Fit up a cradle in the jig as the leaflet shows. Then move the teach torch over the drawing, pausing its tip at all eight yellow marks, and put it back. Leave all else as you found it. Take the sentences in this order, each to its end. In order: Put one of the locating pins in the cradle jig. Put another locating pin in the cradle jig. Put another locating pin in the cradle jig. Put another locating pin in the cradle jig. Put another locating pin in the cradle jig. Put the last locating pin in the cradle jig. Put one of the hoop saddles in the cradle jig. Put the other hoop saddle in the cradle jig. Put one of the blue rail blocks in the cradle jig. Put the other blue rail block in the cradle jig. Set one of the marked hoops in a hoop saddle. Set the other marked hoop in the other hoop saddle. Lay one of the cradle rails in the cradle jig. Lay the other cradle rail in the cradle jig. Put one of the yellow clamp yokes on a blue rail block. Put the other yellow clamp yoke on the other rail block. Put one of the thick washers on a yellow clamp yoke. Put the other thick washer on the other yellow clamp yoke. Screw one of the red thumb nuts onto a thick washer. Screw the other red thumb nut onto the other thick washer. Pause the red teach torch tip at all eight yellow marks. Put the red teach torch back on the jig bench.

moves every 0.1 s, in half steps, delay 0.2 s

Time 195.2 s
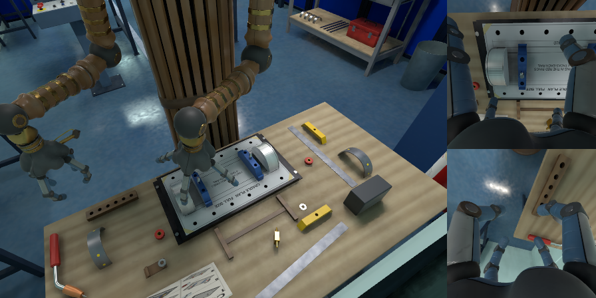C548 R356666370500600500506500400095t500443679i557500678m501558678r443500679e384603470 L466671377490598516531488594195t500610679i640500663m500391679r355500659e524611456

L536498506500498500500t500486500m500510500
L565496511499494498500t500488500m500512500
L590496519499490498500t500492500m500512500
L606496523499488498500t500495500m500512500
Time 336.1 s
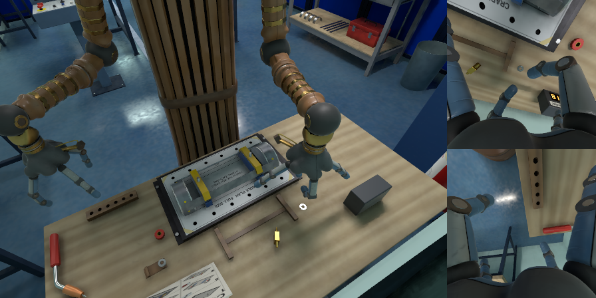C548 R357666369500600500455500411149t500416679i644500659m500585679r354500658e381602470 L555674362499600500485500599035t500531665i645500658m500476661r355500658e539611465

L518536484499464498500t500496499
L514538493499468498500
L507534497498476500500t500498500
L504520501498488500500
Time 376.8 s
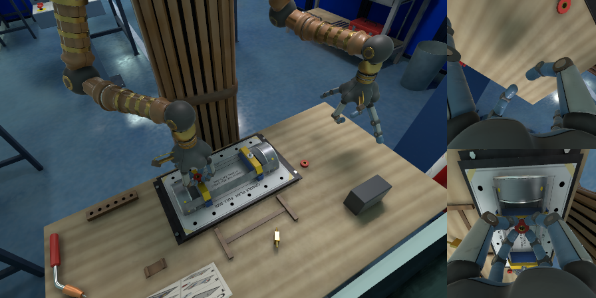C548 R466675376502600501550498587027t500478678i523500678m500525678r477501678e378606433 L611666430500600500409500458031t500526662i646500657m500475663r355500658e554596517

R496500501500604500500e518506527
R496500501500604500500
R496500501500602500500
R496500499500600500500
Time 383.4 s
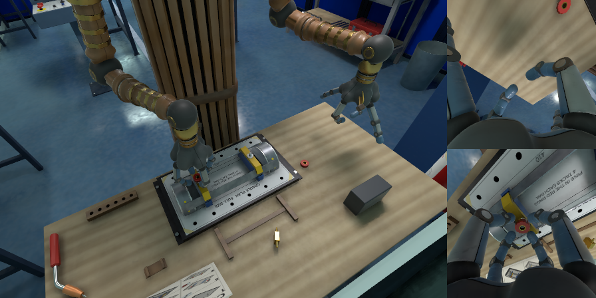C548 R466676376500600498573499432045t500468679i532500678m500532678r468500679e388608446 L611666430500600500409500458031t500526662i646500657m500475663r355500658e554596517

R498500501500402500500
R498500501500402500500
R498500501500402500500
R498500501500402500500e479494475
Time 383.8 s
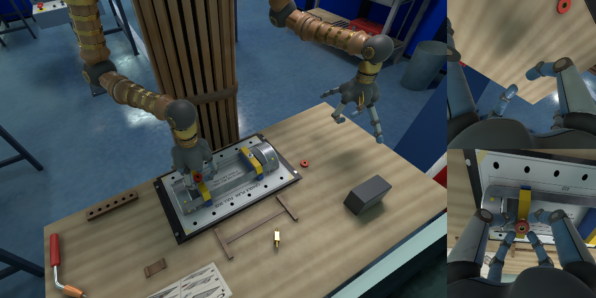C548 R466676376501600498600499501045t500468679i532500678m500532678r468500679e384608442 L611666430500600500409500458031t500526662i646500657m500475663r355500658e554596517

R496498501500400500500
R496498501500398498500
R498498501500398498500
R498498501500398500500e475490459
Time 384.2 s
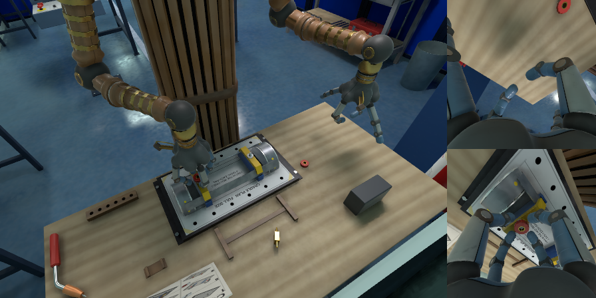C548 R466676376502600500571499571045t500468679i532500678m500532678r468500679e380606436 L611666430500600500409500458031t500526662i646500657m500475663r355500658e554596517

R498500501498396500500
R498500500499392498500
R496500501500392498500
R498498501500410500500
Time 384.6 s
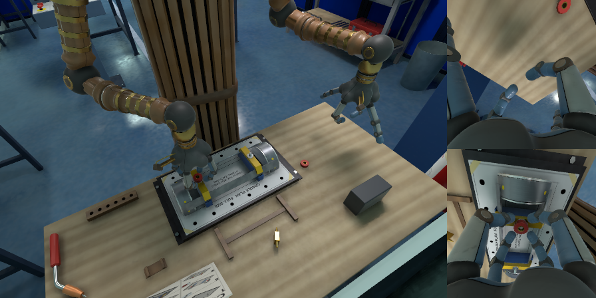C548 R466676376501600501508499600045t500468679i532500678m500532678r468500679e376605429 L611666430500600500409500458031t500526662i646500657m500475663r355500658e554596517

R498498501500454500500
R500498502500488498500
hold
hold
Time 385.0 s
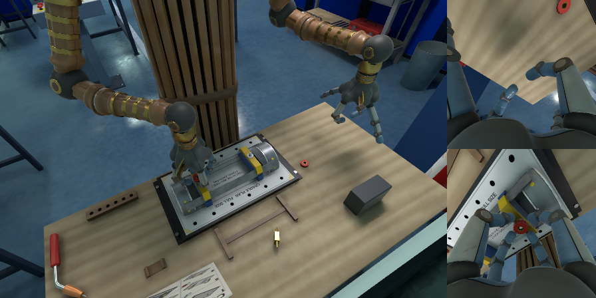C548 R466676376500600502448498585045t500468679i532500678m500532678r468500679e372602420 L611666430500600500409500458031t500526662i646500657m500475663r355500658e554596517

R498500501t500504500i497500501m500496501r505500500
Rt500510500i491500501m500491501r506500500
Rt500505500i494500500m500495500r506500500
Rt500505500i493500499m500493499r506500499
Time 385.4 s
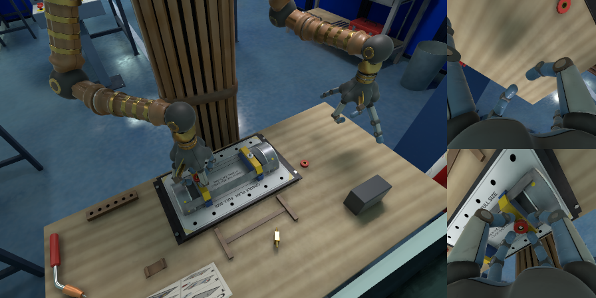C548 R466676376501600502448499585043t500469679i531500679m500532679r469500679e372602420 L611666430500600500409500458031t500526662i646500657m500475663r355500658e554596517

Rt500502499i496500498m500496498r504500498
Rt500506497i491500496m500490495r509500495
Rt500510495i487500493m500485492r515500492
Rt500510495i486500493m500485492r515500492
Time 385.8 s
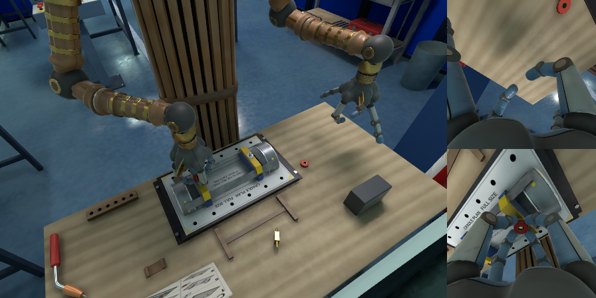C548 R466676376501600502448499585028t500476679i523499678m500524678r474500679e372602420 L611666430500600500409500458031t500526662i646500657m500475663r355500658e554596517

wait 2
R498498501500518500500
R498498501500560500500e512510529
R498498501500594500500t500510494m500485492r516500492
R498498501500606500500t500512494i484501492m499482491r518500491
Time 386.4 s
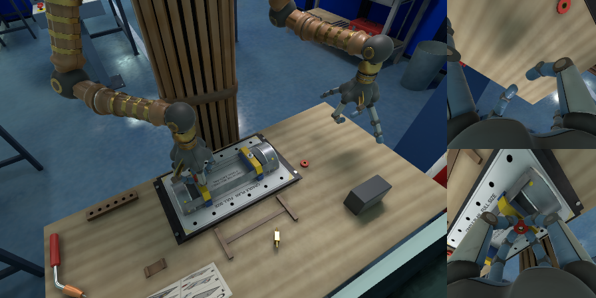C548 R466676376502600502467499594027t500476678i522499678m500524678r475500678e373603423 L611666430500600500409500458031t500526662i646500657m500475663r355500658e554596517

R498498501500608502500t500513493i482501490m499480489r520499489
R498498500500606502500i481501489m499479488r521499489
R498498500500604500500t500513493e521508532
R498498500500602500500i481500489r520499489
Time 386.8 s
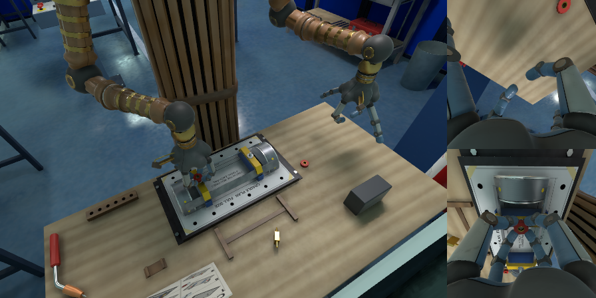C548 R466676376502600500547499588027t500477678i522500678m500524678r475500678e379606435 L611666430500600500409500458031t500526662i646500657m500475663r355500658e554596517

R496498499500602500500
R496498499500600500500
R496496499500598502500
R496496499500598502500e519504517
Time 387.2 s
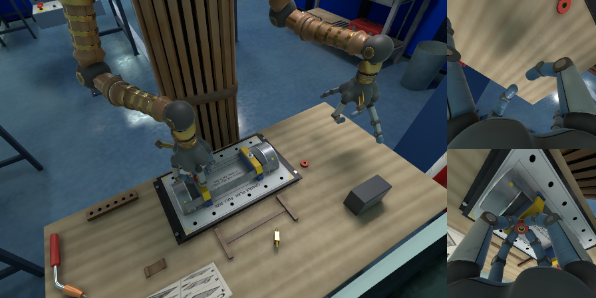C548 R466676376502600499596498529027t500477678i522500678m501524678r476501678e383607441 L611666430500600500409500458031t500526662i646500657m500475663r355500658e554596517

R496496499500598500500
R496496499500598500500i480501489m497478488r519498490
R496496499500598502500
R494496499498598501500
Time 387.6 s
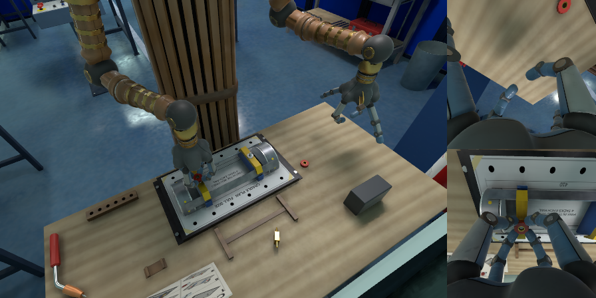C548 R466676376501600498589499455027t500477678i523499678m501524678r476501678e387608445 L611666430500600500409500458031t500526662i646500657m500475663r355500658e554596517

R494498499498598500500
R494498499500598500500e514502509
R494498499500598500500
R492498498500598500500
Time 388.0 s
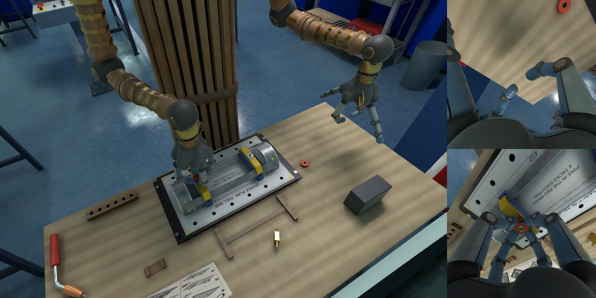C548 R467676376499600498534499406027t500477678i523499678m501523678r476500678e391609449 L612666430500600500409500458031t500526662i646500657m500475663r355500658e554596517

R492498500500598500500m496480489
R494498501500598502500
R494498501500598502500
R494498501500598500500e511500507
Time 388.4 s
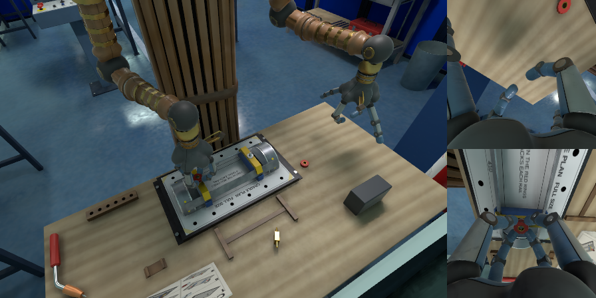C548 R467676376498600500459499409027t500476678i522499678m500523678r476499678e396609451 L611666430500600500409500458031t500526662i646500657m500475663r355500658e554596517

R493498503500598500500
R493500503500598500500
R493500503500598500500
R495498503500598500500
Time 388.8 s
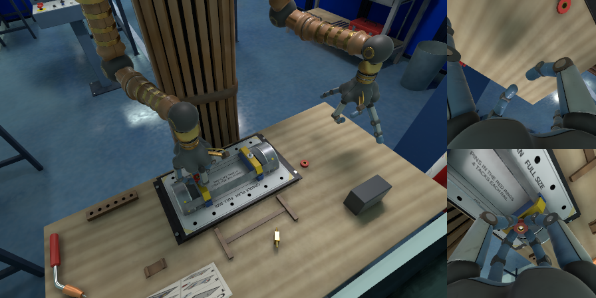C548 R466676376499600501407499462027t500476678i522499678m499522678r476499678e398609453 L611666430500600500409500458031t500526662i646500657m500475663r355500658e554596517

R495500503500598502500
R495498503500598500500e507500506
R495498503500588500500
R497498503500550500500t500515492m499481489
